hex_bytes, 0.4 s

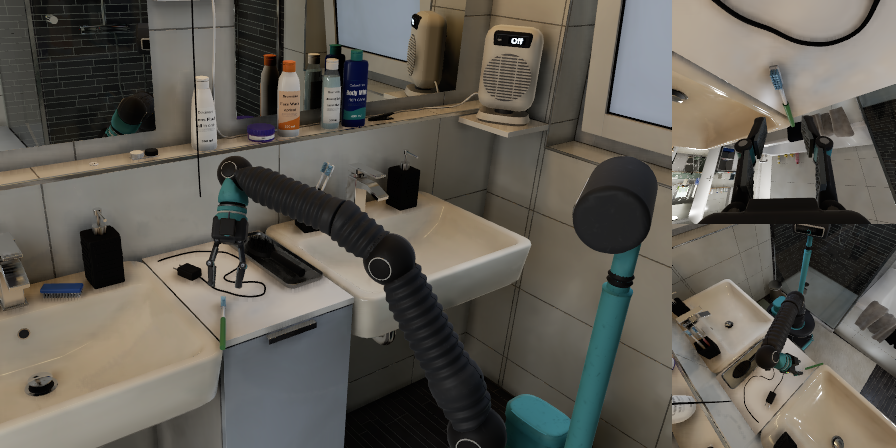R -205 676 1205, -3 83 -55, 100 3 -1, 44. Camera 749, 2 41 91, 100 -4 0

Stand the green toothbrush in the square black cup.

8507E38687AC84E82D8AE
